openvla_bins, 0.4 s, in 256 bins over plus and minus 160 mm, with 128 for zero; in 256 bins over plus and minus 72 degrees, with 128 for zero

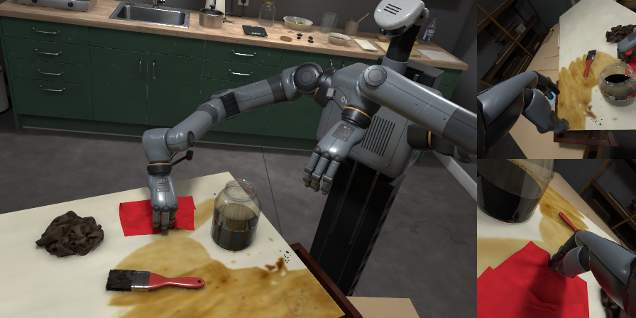R -196 174 1101, -14 84 52, 29 54 -79, 0, tips 15 44 123, 24 50 125, 6 50 125, -13 47 121. L 187 40 917, -14 83 54, 61 -35 71, 58, tips 17 -10 124, 27 -84 125, 6 -84 125, -16 -84 121. Camera 1684, 14 -84 -53

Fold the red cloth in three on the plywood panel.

127 110 127 96 130 117 0 128 128 128 128 128 128 128 128 128 128 128 128 128 128 128 128 128 128 153 128 128 128 128 128 128 128 128 128 128 128 128
